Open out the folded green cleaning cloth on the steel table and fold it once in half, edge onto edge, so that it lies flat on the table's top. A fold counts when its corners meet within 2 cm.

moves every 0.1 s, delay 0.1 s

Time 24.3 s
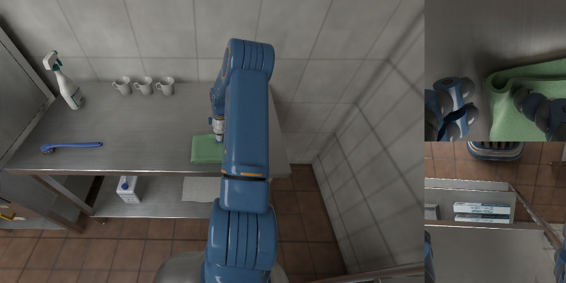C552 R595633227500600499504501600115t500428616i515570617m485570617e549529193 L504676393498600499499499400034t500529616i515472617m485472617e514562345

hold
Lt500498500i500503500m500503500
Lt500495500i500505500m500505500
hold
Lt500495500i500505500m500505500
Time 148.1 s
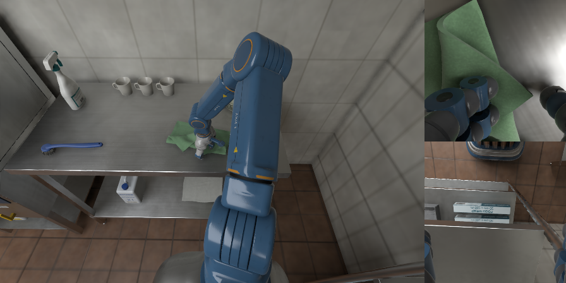C552 R595634227500600499503501600115t500428616i515570617m485570617e549529193 L491677377507599515453517413037t500553616i515494617m485494617e521560343

L500501500i500502499m500502499
L500501500i500502499m500502499
L499502500i500502499m500502499
L499502500i500502499m500502499
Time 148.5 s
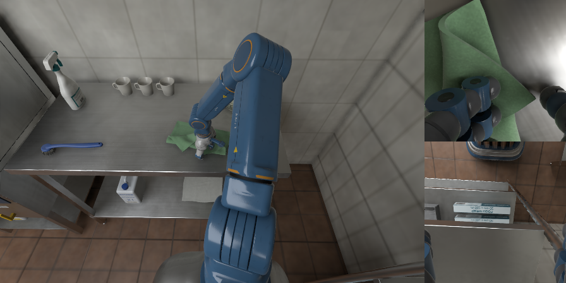C552 R595634227500600499503501600115t500428616i515570617m485570617e549529193 L491678378507599515453517413035t500553616i515496616m485495616e521560343

L500500500t500499500i500502499m500502499
Li500502499m500502499
Li500502499m500502499
Li500502499m500502499
Li500502499m500502499
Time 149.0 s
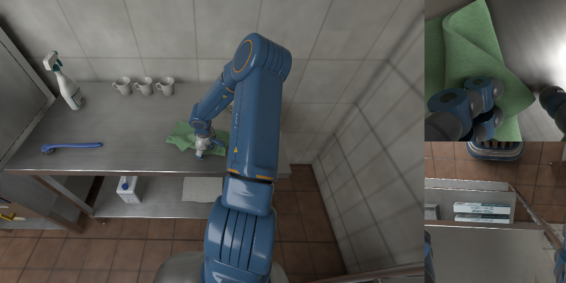C552 R595634227500600499504501600115t500428616i515570617m485570617e549529193 L491678377507599515453517413031t500552616i515499614m485498614e521560343

Li500502499m500502499
Lt500501500i500502499m500502499
L500501500498500501500i500502499m500502499
L500501501497500501500i500502499m500502499
L500501501497500501500i500502499m500502499
L500501500497500502500i500502499m500502499
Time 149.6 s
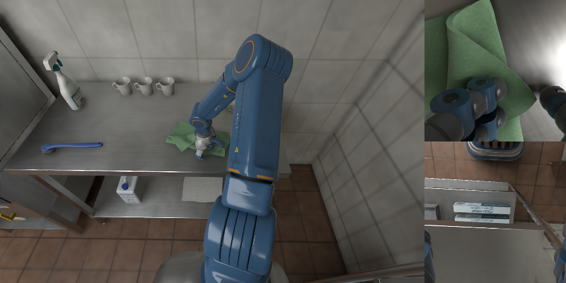C552 R595634227500600499504501600115t500428616i515570617m485570617e549529193 L491678378506599512453514413030t500553616i515501613m485500613e523562343

Li500502499m500502499
Lm500502499
hold
hold
L500501500499500500500
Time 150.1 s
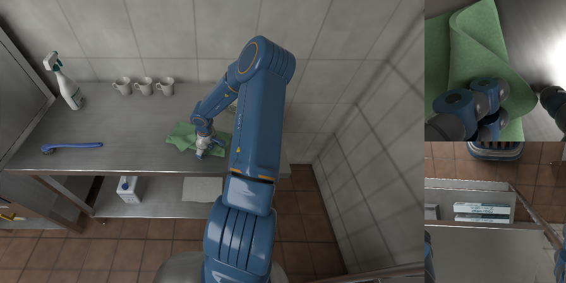C552 R595634227500600499504501600115t500428616i515570617m485570617e549529193 L491678378504599510453511413028t500553616i515503612m485502612e524562344

L500502500
L500502500499500500500
hold
Lt500499500
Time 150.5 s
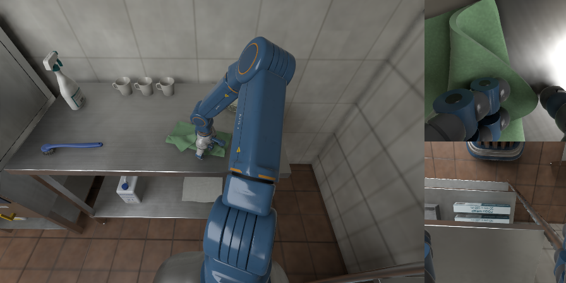C552 R595634227500600499503501600115t500428616i515570617m485570617e549529193 L491679378504600509453510413028t500553616i515503612m485503612e524563344

hold
Lt500493500
hold
hold
hold
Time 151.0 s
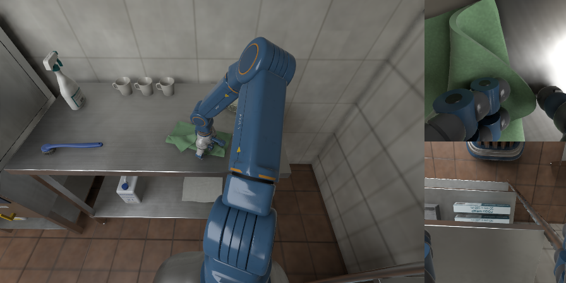C552 R595634227500600499503501600115t500428616i515570617m485570617e549529193 L491679378504600509453510412023t500548616i515503612m485503612e524563344

hold
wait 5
L500501500499500501500
hold
L500500500498500501500t500499500
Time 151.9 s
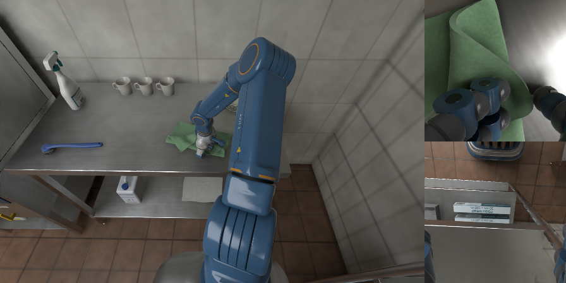C552 R595634227500600499504501600115t500428616i515570617m485570617e549529193 L491679378503600508453509412021t500546616i515503612m485503612e525563344

L500500500498500501500t500498500
L500501500498500501500
L500501500498500501500
L500500500498500501500
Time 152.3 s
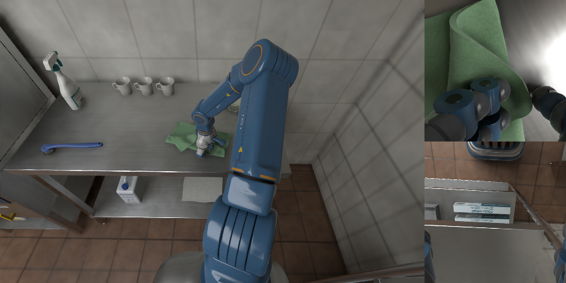C552 R595634227500600499503501600115t500428616i515570617m485570617e549529193 L491679378502600505453505412020t500545616i515503612m485503612e527565344

L500500500498500501500
L500501500498500501500
L499501500498500501500
hold
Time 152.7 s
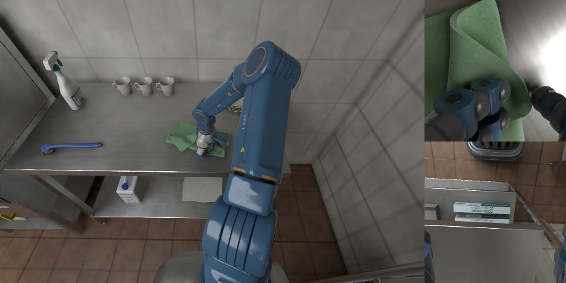C552 R595634227500600499504501600115t500428616i515570617m485570617e549529193 L491679378500600502452502412019t500545616i515503612m485503612e528566344

hold
Lt500495500
Lt500498502
Lt500498502
Lt500498502
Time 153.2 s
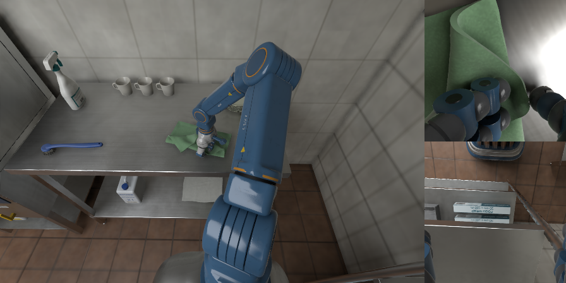C552 R595634227500600499504501600115t500428616i515570617m485570617e549529193 L491679378500600501453501412017t500542618i515503612m485503612e528566344

hold
Lt500498501
Lt500498501
Lt500498501
Lt500498501
Lt500498501
Lt500498501
Lt500498501
Lt500498501
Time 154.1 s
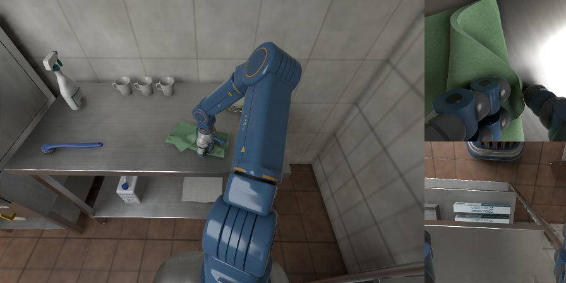C552 R595634227500600499504501600115t500428616i515570617m485570617e549529193 L491679378500600501453501412013t500538620i515503612m485503612e528566344

L500501501498500501500t500498501
L500501501496500502500t500498501
L500500500496500503500t500498501
L500500500496500503500t500496500
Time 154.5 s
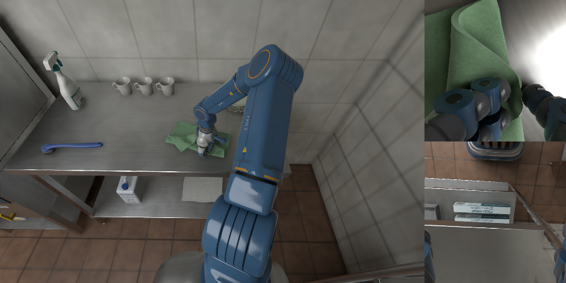C552 R595634227500600499503501600115t500428616i515570617m485570617e549529193 L491679378497600497453496412011t500537621i515503612m485503612e531568344

L500500500495500502500t500494500
L500500500495500502500t500494499
Lt500494499
Lt500494499
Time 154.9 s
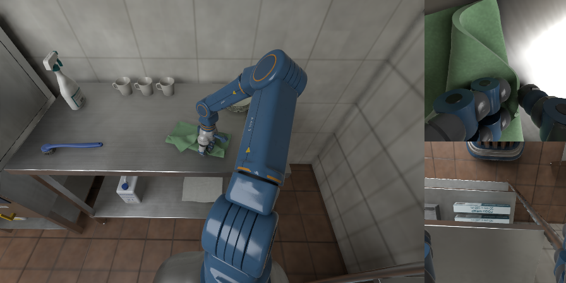C552 R595634227500600499503501600115t500428616i515570617m485570617e549529193 L491679378494599491453489412005t500531621i515503612m485503612e534571345

L500500500t500495499
Lt500495499
Lt500495499
Lt500495499
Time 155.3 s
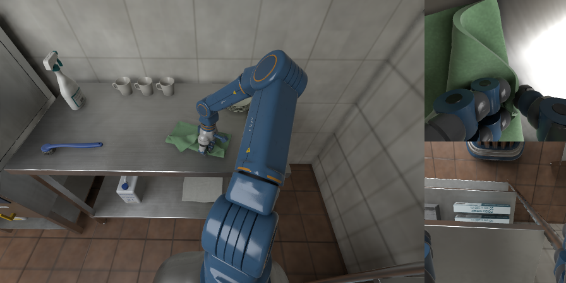C552 R595634227500600499504501600115t500428616i515570617m485570617e549529193 L491679378494599491453489412000t500526620i515503612m485503612e534571345

Lt500495499
Lt500495499
Lt500495499
Lt500495499i500500501
Lt500494498
Lt500494498i500499501
Lt500494498i500498502
Lt500494498
hold
Lt500494498i500497502
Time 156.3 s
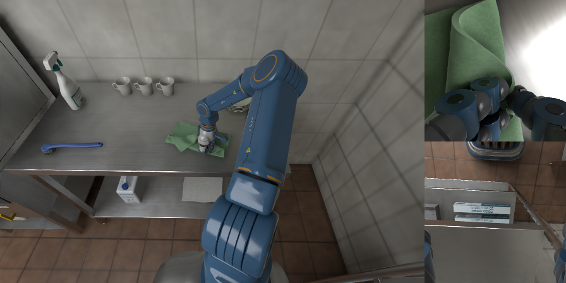C552 R595634227500600499504501600115t500428616i515570617m485570617e549529193 L491679378494599491453489412000t500520619i515501614m485502613e534571345

Li500496502
hold
Lt500493497m500501500
Li500498501
Li500499501m500501500
Lm500500501
L500500500m500499501
L500499500m501498501
Li500498501m501497502
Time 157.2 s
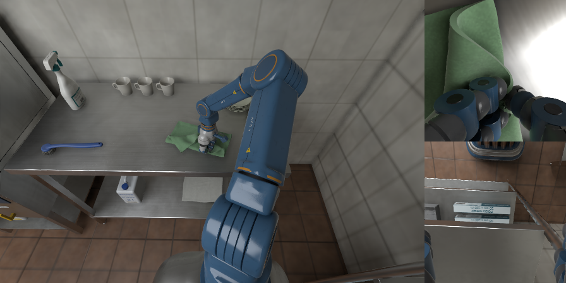C552 R595634227500600499504501600115t500428616i515570617m485570617e549529193 L491678378494599491453489412000t500519619i515500615m484501614e534570345

L501498501
L501497501t500494497m501499501
L501497501m501498501
L500496501t500494498i500501500
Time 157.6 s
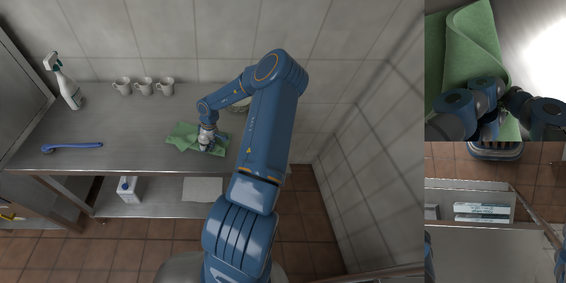C552 R595634227500600499504501600115t500428616i515570617m485570617e549529193 L491677378494599491453489412000t500517618i516499616m484499616e534570344

L500496501i500501500
L500496501i500501500
Li499499501m500501500
Li499498501
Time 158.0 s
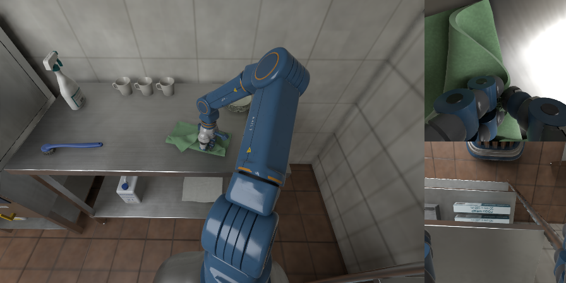C552 R595634227500600499504501600115t500428616i515570617m485570617e549529193 L491676379494599491453489412000t500516618i516497617m484497617e534569344

Li499497502m500501500
Li499495502m501499501
L500499500m501497501
L500497500500501500500m501496502
L501495500500502500500m501495502
L501492501500502500500
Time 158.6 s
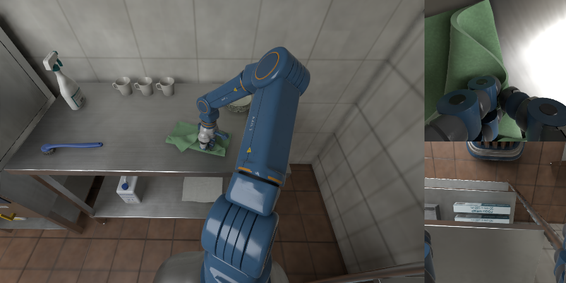C552 R595634227500600499503501600115t500428616i515570617m485570617e549529193 L492675379494599491452489413000t500514617i515495618m484495618e534568343

L501490502501503500500i500496502
L502489502501503500500
L503488503501504500500i500496502
L505488503500504500500
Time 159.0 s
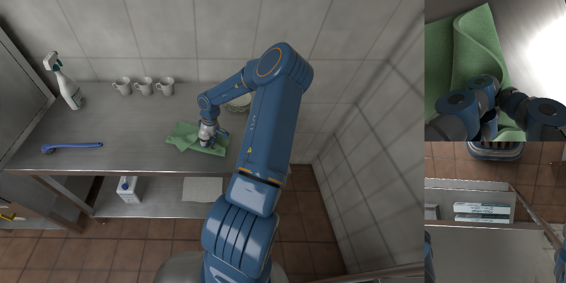C552 R595634227500600499503501600115t500428616i515570617m485570617e549529193 L493671379494600492448490415000t500513617i515493619m485494619e534564341

L505489503500504500500
L505490504501505499500
L505491504501505499500
L506491504501505499500
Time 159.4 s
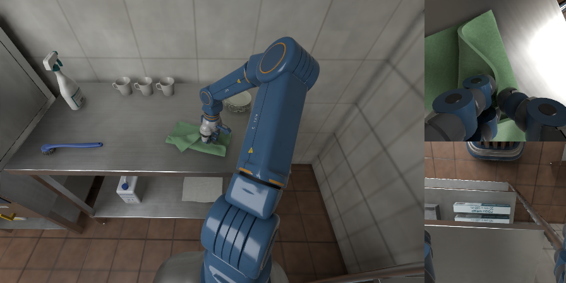C552 R595634227500600499503501600115t500428616i515570617m485570617e549529193 L495665381494600494442492419000t500513617i515491620m485494619e535560339

L507492505502506499500
L509493506502506499500
L509493506501505499500
L508494506501505499500
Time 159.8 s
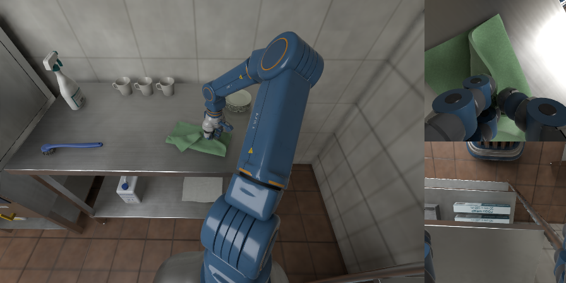C552 R595634227500600499504501600115t500428616i515570617m485570617e549529193 L499662383495600497435494424000t500513617i515491620m484494619e535558338

L507496506501504499500
L506498505500503499500
L505498504500502499500e504502500
hold
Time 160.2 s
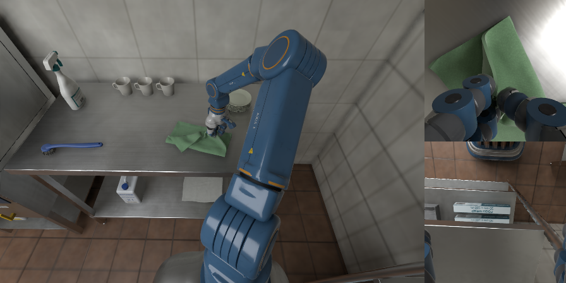C552 R595634227500600499504501600115t500428616i515570617m485570617e550529193 L502661386496600498431496428000t500513617i515491620m484494619e536557337

hold
hold
L501500501500501500500
L503501503501502500500
